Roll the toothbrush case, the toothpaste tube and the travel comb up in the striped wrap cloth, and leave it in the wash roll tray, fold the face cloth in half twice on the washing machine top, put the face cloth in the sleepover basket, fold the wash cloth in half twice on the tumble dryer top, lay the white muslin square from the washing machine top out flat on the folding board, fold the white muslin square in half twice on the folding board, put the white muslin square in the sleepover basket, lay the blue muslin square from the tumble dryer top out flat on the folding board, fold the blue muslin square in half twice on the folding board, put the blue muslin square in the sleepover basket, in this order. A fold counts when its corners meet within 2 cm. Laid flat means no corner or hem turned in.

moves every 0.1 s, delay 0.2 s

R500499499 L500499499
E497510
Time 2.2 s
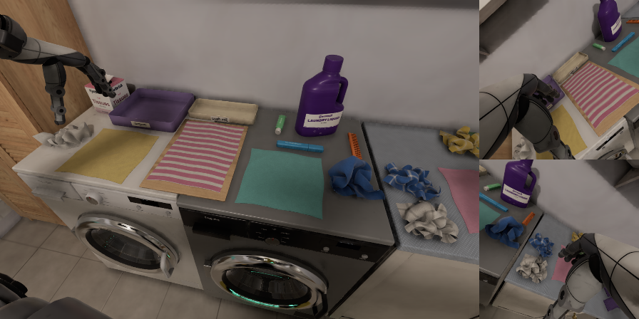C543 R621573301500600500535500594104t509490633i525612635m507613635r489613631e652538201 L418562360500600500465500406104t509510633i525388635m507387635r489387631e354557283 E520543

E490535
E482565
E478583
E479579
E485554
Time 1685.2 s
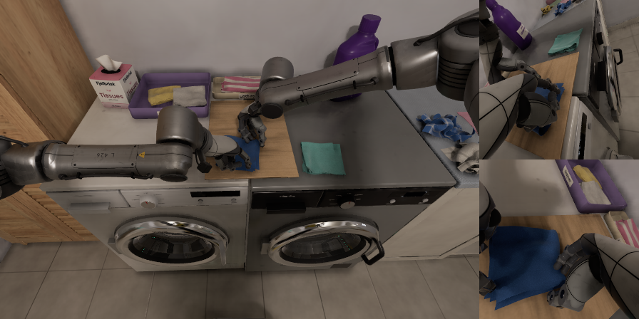C549 R512628381520596479435529570040t514523634i525578635m507579635r489579632e586536329 L491629348496600496422495438000t527414602i531382631m506457570r489459564e387578311 E500549

hold
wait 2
Ri501504501 L500501499
L500502499
Rm500501501 L500502499
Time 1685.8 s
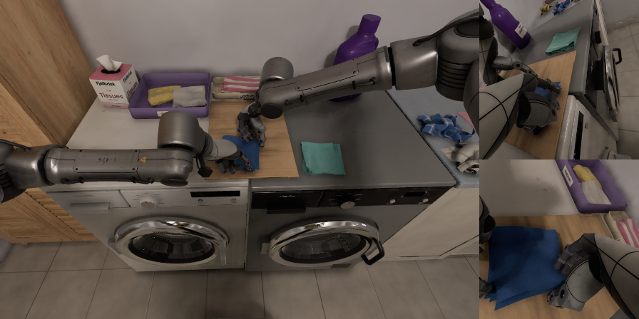C549 R512628381520596479435529570040t514523634i525578635m507579635r489579632e586536329 L491630347496600496422495438000t527414602i531381631m506457570r489459564e387579311 E500549

Ri500504501 L500502499
hold
Li500501500
L501500500
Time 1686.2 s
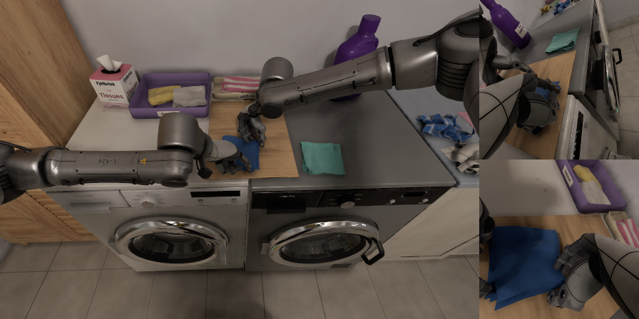C549 R512628381520596479435529571040t514523634i525578635m507579635r489579632e586536329 L491631347497600496422495438000t527414602i531381631m506457570r489459564e387580311 E500549

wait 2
L500501499
hold
Ri501505502 Li500501501
hold
Ri501505501
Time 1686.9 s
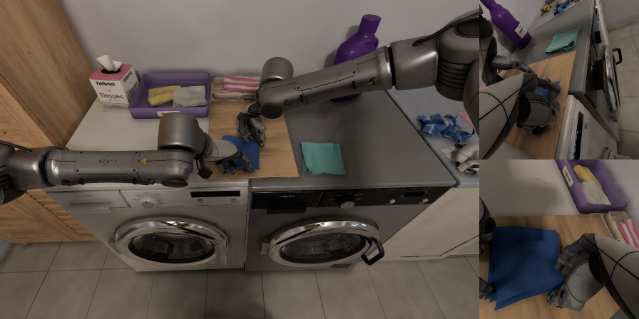C549 R512628381520596479435529570040t514523634i525578635m507578635r489579632e586536329 L491631348497600496422495438000t527414602i531381631m506457570r489459564e387580311 E500549

R501502498i501506500m499501500
hold
L501501499
Rm500501500 L503500499
L504500500
L504500500
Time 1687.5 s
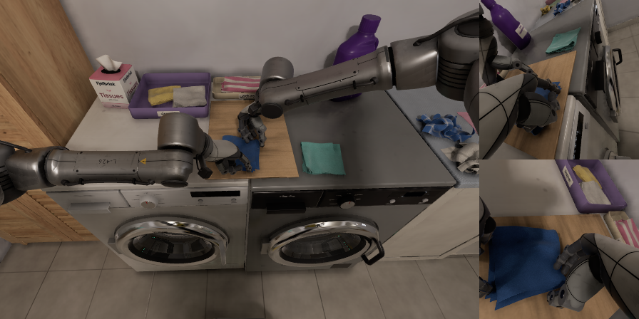C549 R512628381520596479435529571040t514523634i525579636m506579635r489579632e586536329 L492631348497600497422495438000t527414602i531382631m506457570r489459564e387580311 E500549

L503500500i501500500
Rm501500500 L503501500
L504500499
Ri500505500 L504500499i500499499
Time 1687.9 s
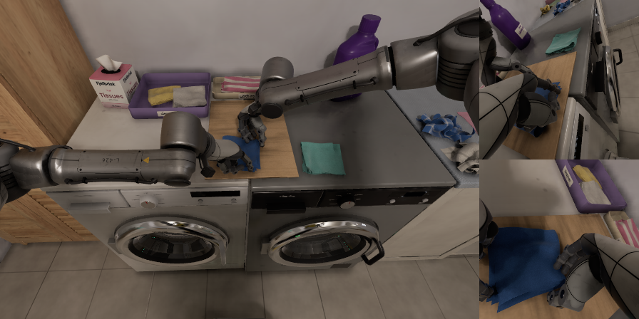C549 R512628381520596479435529570040t514523634i525579636m506579635r489579632e586536329 L493631348497600496422495438000t527414602i531382632m506457570r489459564e388580311 E500549

L504500500
L504500500
hold
hold
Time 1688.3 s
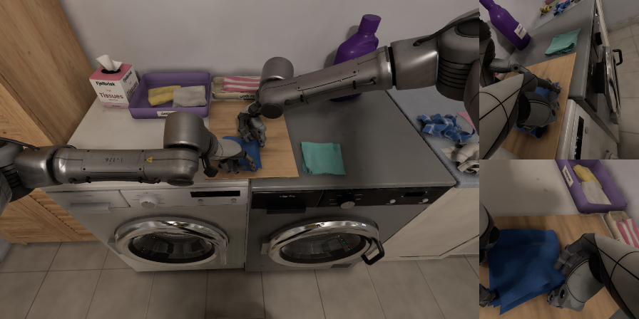C549 R512628381520596479435529570040t514523634i525579635m507579635r489579632e586536329 L494631348497600496422495438000t527414602i531381631m506457570r489459564e390580312 E500549

Rm500500501
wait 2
Ri501504501 Li500500501
R501495498501500501500
R503488496502500502500 Li500501501
R504486493504501503500i500501501
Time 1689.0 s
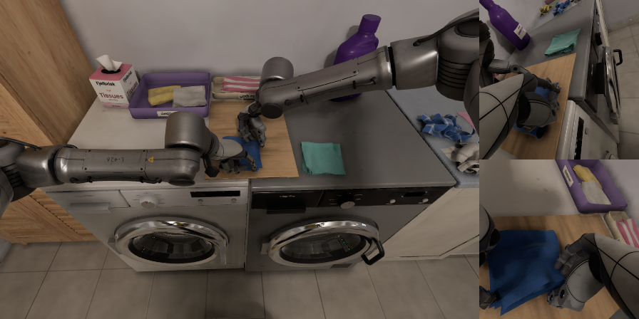C549 R512628381520596479435529570040t514523634i525579635m507578636r489579632e586536329 L495631348496600496422495438000t527414602i531381631m506457570r489459564e390581312 E500549

R505491491507503506500i499497500m500500499
R505498490510505508500i499496499
R505500489511505509500
R505501489511505509500
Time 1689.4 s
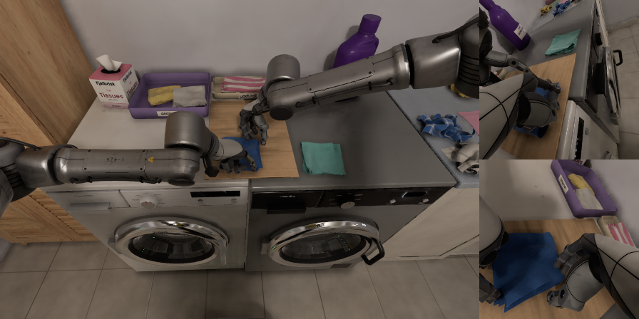C549 R513624379515598484435522573042t514523634i525582636m507579636r489579632e593534327 L495631348497600496422495438000t527414602i531381631m506457570r489459564e390580312 E500549

R504501489510505509500 Li499502500
R503501489510505509500
R503501489511505509500
R502503489512505509500 Li500501500
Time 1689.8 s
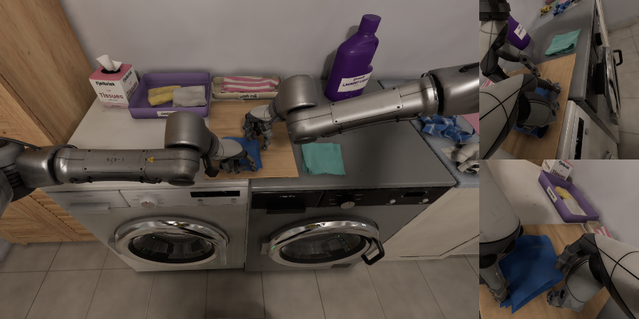C549 R514624376502600500440501580040t514523634i525579635m507579635r489579632e606543321 L495631348497600496422495438000t527414602i531381631m506457570r489459564e390581312 E500549

R499504488512504508500
R497507489511503507500e510537487
R497511490509503506500
R497510493506502504500
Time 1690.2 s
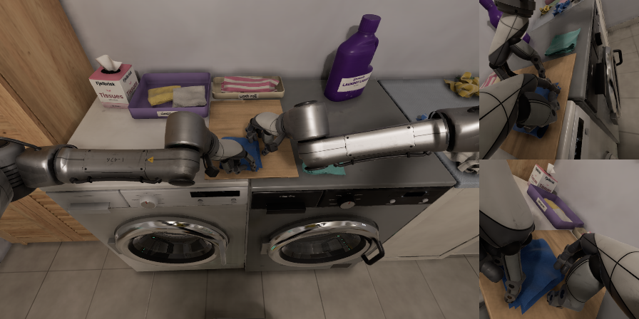C549 R514624372490598517446481582040t514523634i525579635m507579635r489579632e614559315 L495631348496600496422495438000t527414602i531381631m506457570r489459564e390581312 E500549

R499506496
hold
hold
Li501501501
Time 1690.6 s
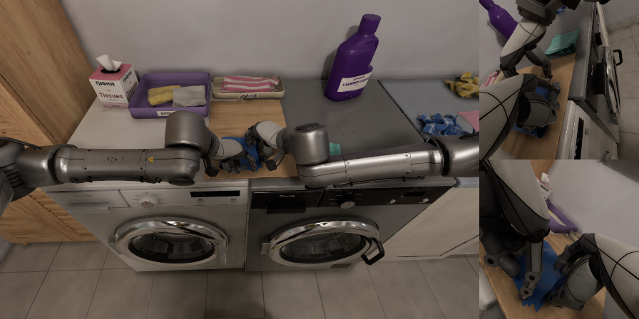C549 R513628370486596526450470581040t514523634i525579635m507579635r489579632e616569311 L495631348496600496422495438000t527414602i531381631m506457570r489459564e390580312 E500549

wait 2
R500501500
R500502500
R500502499
L500501499
Li500501500
hold
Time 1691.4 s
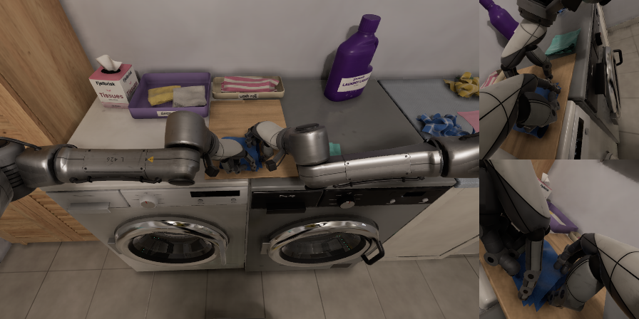C549 R513628370486596526450471581039t514523634i525579635m507579635r489579632e616569311 L495631348497600496422495438000t527414602i531381631m506457570r489459564e390580313 E500549

R499500499
hold
Rt500499500
R500501499
hold
R500500500 Li499501501
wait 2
R500500499t500499500
hold
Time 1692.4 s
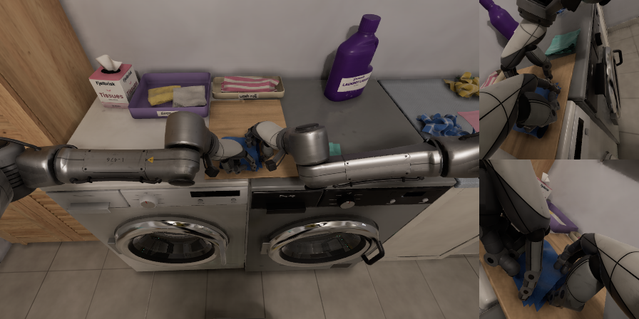C549 R513628370486596526450471582039t514523634i525579635m507579635r489579632e616569311 L495631348497600496421495438000t527414602i531381631m506457570r489459564e390581313 E500549

Li500501500
Rt500498500 L501500500
L502500500
L503500500
R500501499t500498501 L503501500
L503500500
R500500499 L504500500i501500500
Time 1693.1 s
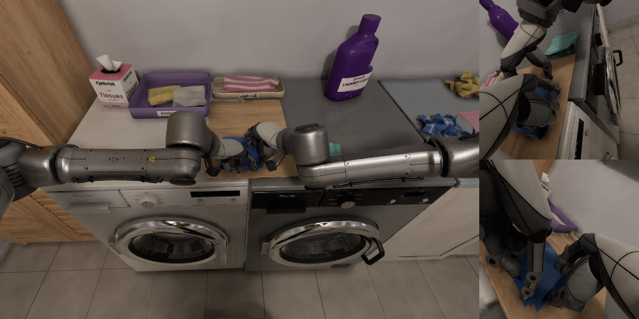C549 R513628370486596526450471582040t514523634i525579635m507579635r489579632e616569311 L495631348497600496422495438000t527414602i531382631m506457570r489459564e391581313 E500549

L504501500
L503500500i501499500
L503500500
Rt499497500 L503500500
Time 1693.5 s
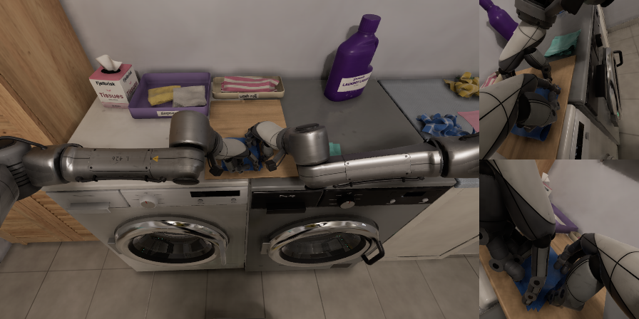C549 R513628370486596526450471582039t514524634i525579635m507579635r489579632e616569311 L497631349497600496422495438000t527414602i531382631m506457570r489459564e392581314 E500549

L503500500
L503500500
hold
L501501499
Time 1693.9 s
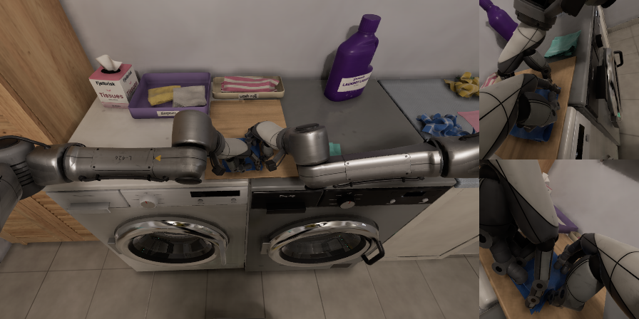C549 R513628370486596526450471582039t514523634i525579635m507579635r489579632e616569311 L498631349497600496422495438000t527414602i531381631m506457570r489459564e393581314 E500549

hold
L500500499
Rt499496501
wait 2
R501497499500500501500 L498495497500501501500
R503494499 L496489495500501502500
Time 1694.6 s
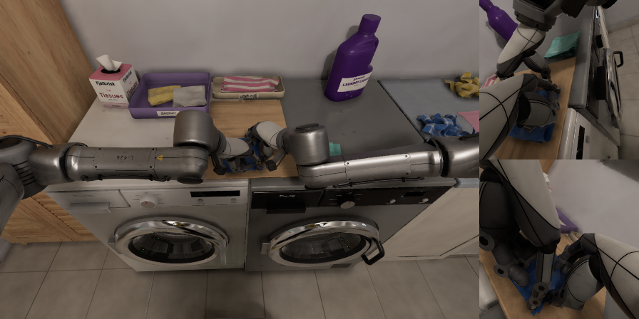C549 R513628370485596526450471581040t514523634i525579635m507579635r489579632e616569311 L499631349497600496422495438000t527414602i531381631m506457570r489459564e394581315 E500549

R504491499t500499500 L493487493i499500500
R505491498t500502499 L490488493
R505492498t501503499 L487490496
R505492499499500500500 L486492500
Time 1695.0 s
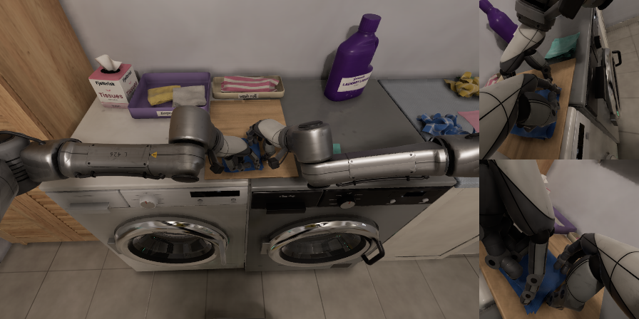C549 R514625370485595526450470582043t514520635i525579635m507579635r489579632e617568310 L496627347495600496421494439000t527414602i531381631m506457570r489459564e392579315 E500549

R506493499498500499500 L485493502
R506494499 L485493502i501500500
R506494498499500499500 L485493502
R506493498498500499500 L485493502
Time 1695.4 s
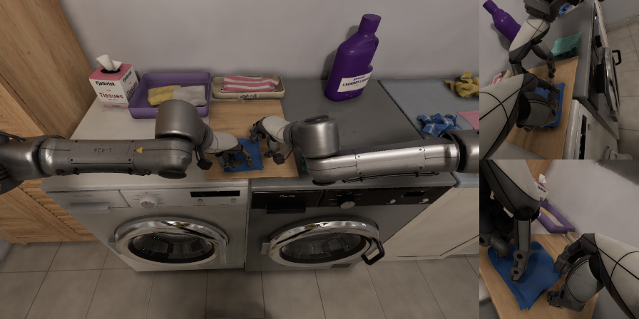C549 R517623370485596524450472582040t514523634i525579635m507579635r489579632e620564309 L490624347495600496421494439000t527414602i531381631m506457570r489459564e387575313 E500549

R506493498 L484493502
R506494499499500499500 L485493502
R503496499 L491495501
hold
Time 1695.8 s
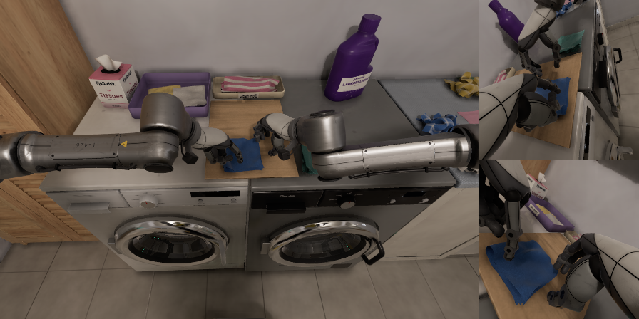C549 R519620369486597522450474583040t514523634i525579635m507579635r489579632e621561309 L484621349495600496421494439000t527414602i531381631m506457570r489459564e382572310 E500549

hold
hold
hold
hold
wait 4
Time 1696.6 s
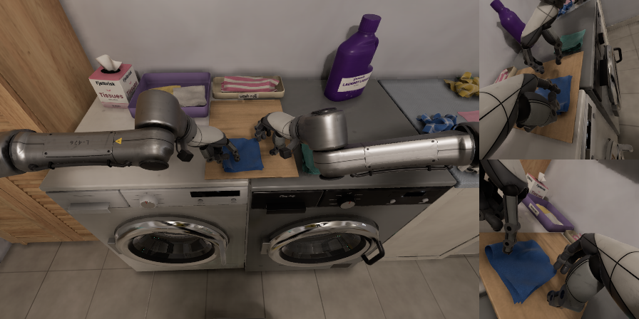C549 R520620369487597522450475583040t514523634i525579635m507579635r489579632e622559309 L483620349495600496421494439000t527414602i531381631m506457570r489459564e380570309 E500549

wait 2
R506494501498498499500 L502495504500494499500
R512489502496497497500 L504491509501487499500
R515486503495496497500 L505488512501484500500
R514487503495496497500e503468500 L505488512501485500500
R514487503495496497500e502467499 L506488511501485499500
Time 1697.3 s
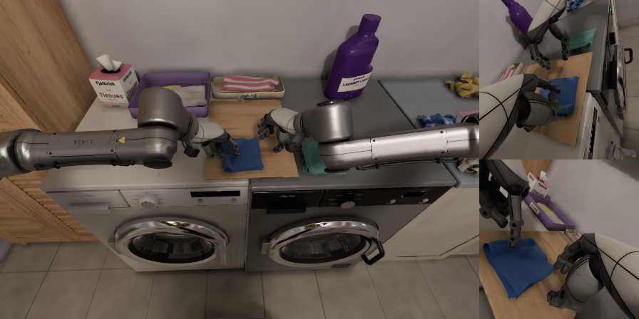C549 R523617370489598518447479582040t514523634i525579635m507579635r489579632e623555308 L484618352496600496429495430000t527414602i532381631m506457570r489459564e381571310 E500549

R514487503496496496500 L505489511501485499500e514498510
R513487503496496497500 L506491514501485500500e516499511
R514487503497497497500 L507494517501485500500e520501512
R514489503497497497500 L508498517501484500500
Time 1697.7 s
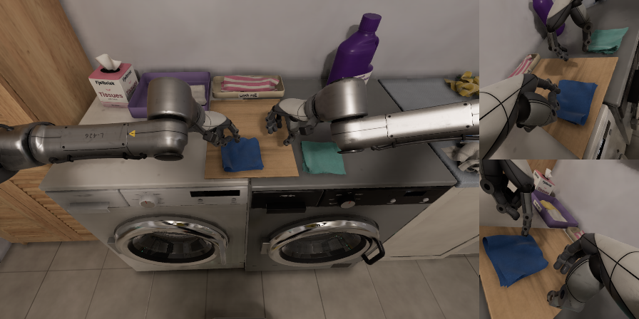C549 R529612371492599511441487579040t514523634i525579635m507579635r489579632e624542307 L486613357498600496446496416000t527414602i532381631m506457570r489459564e386571313 E500549

R514489503497497497500 L508497518501485500500
R513488503497497498500 L508497518501485500500
R513488503497498498500 L508497518501485500500
R514488503498498498500 L508498518501485501500
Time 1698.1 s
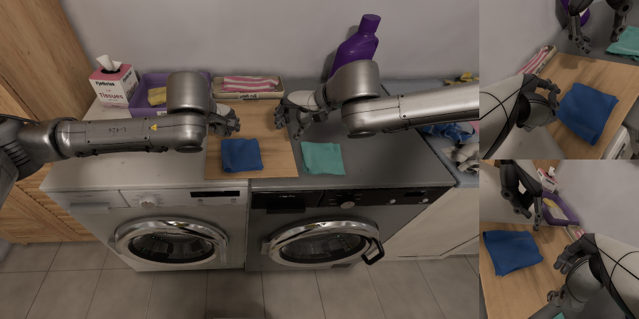C549 R535608373495600506437493577040t514523634i525579635m507579635r489579632e625532305 L489612365499600496467496406000t527414602i532381631m506457570r489459564e394572318 E500549

R514488503498497497500 L508498519501485501500
R513488503497497497500 L508497519502485500500
R512489502497498498500 L507497517502486500500
R507492501 L504498510501491500500
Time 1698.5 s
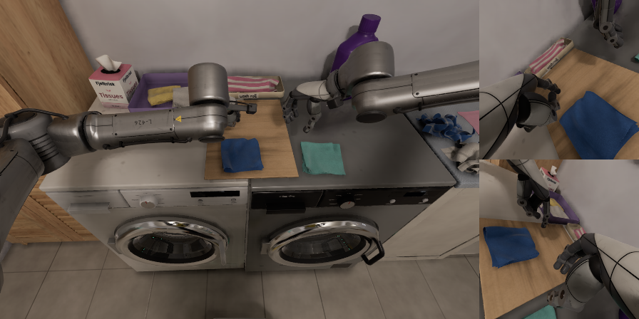C549 R541604374498600502434497575040t514523634i525579635m507579635r489579632e624523303 L493612374500600497489497401000t527414602i532381631m506457570r489459564e404573323 E500549

R502496499500499499500
hold
hold
hold
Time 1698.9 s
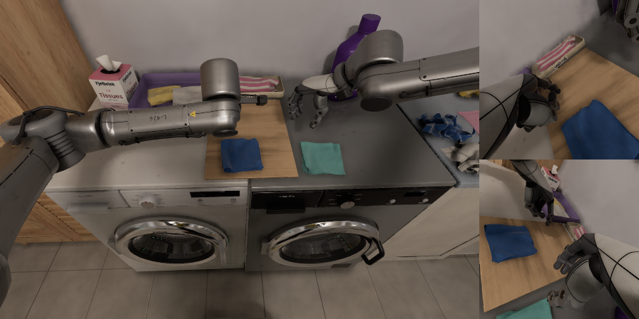C549 R544601375499600500432499573040t514523634i525579635m507579635r489579632e624518302 L494611378500600497499497400000t527414602i532381631m506457570r489459564e410574325 E500549

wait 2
R498500499
hold
R499499499
hold
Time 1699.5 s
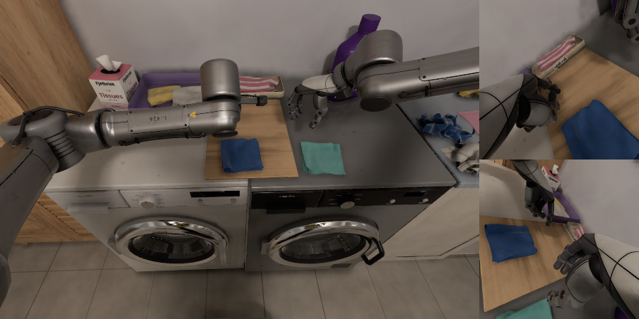C549 R544601375500600500432499573040t514523634i525579635m507579635r489579632e624518302 L494611378500600498499498400000t527414602i532381631m506457570r489459564e410574325 E500549

hold
Lt499502502i499500500m500500499
Lt496515515i498502501m500504509r500502505
Lt490546532i496504503m500489542r499502529
Lt485573531i495507504m500455561r498479558
Lt487570517i496505503m501431551r498441559
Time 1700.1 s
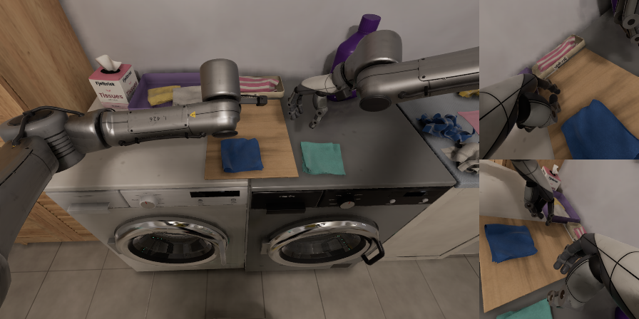C549 R544601375500600500432499573040t514523634i525579635m507579635r489579632e624518302 L494611378500600498499498400000t525422611i530382632m505460575r489461567e410574325 E500549

Lt492552500m501444522r500436536
Lt496528495m501472502r501457509
Lm500490499r501482499
Lr500487498
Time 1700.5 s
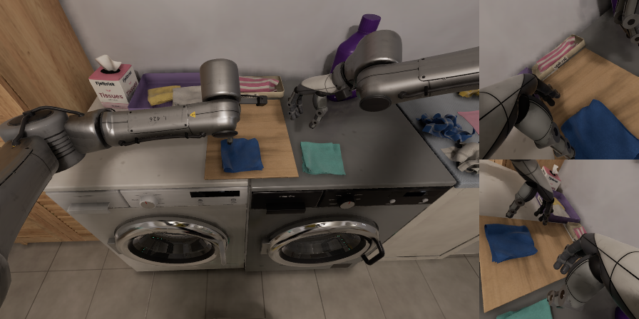C549 R544601375500600500432499573040t514523634i525579635m507579635r489579632e624518302 L494611378500600498499498400095t510502635i525389635m506394636r488403633e410574325 E500549

L500501501500499500500t500498500i500502500m500501500r500494499
L502503504t500493502i499501500m500503500
L504505507500499500500t501496501i500498499m500502500
L504506508t501496500i500498499m500503500r500504500
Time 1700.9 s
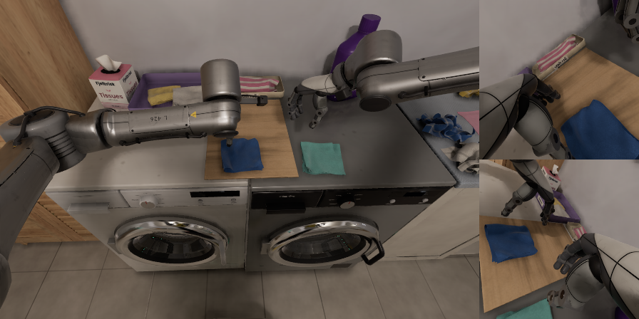C549 R544601375500600500432499573040t514523634i525579635m507579635r489579632e624518302 L495612378500600498500498400101t509508633i525393636m506389635r488389632e410574325 E500549

L503506508500499500500t501497499i500502498m500506500r500504500
L503506507t501497500i500504499r500504500
L504506507501499500500t501495500i500505498m500506500r500504500
L504506507501499499500t501494500i500501499m500505500r500504500
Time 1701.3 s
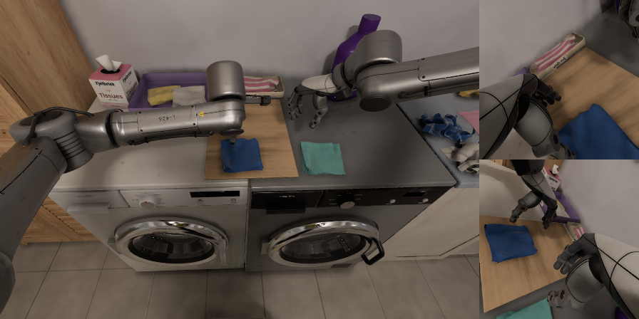C549 R544601375500600500432500573040t514523634i525579635m507579635r489579632e624518302 L496615382500600497501497400091t510502634i524397637m506395635r488393631e413575326 E500549

L503506507500499499500i500503500m500505500r500507500
L503506506500499500500t501495500i500506500m500505500r500505500
L503506505501499500500t501495500i500509500m500507500r500506500e507500502
L502506503501499500500t501495500i500505500r500507500
